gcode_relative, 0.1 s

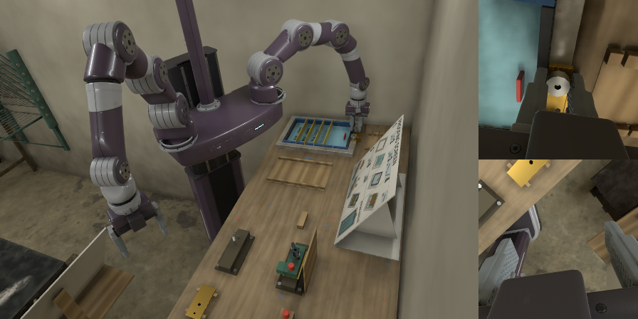R 321 -432 297, 0 0 -100, 0 -100 0, 94. L 131 613 50, 1 -2 -100, 88 47 0, 24. Base. Camera 956 -471 904, -71 39 -59, 57 81 -15

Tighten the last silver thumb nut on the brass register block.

T2 G91 G1 X-0.9 Y0.1 Z-0.1 A0.0 B0.0 C-2.4 S17.7
